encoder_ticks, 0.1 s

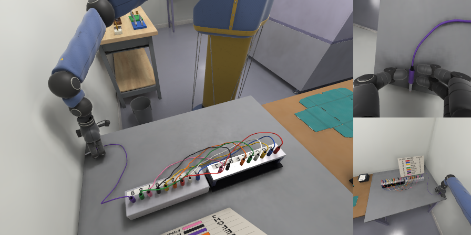R joints 75 29 -90 55 -70 -15 55, 993 -334 4, 15 -9 -99, 52 86 0, 20, tips 0 -22 159, 15 20 158, -15 21 160. Torso joints 798. Base. Camera 1174 223 652, -59 -34 -73, -44 90 -5
2899,2378,1019,2675,1250,1879,2678,20,0,-22,159,15,20,158,-15,21,160,798,0,0,2048

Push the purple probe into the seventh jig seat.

2898,2377,1018,2674,1252,1878,2677,19,0,-20,159,15,19,160,-15,18,160,798,0,0,2048
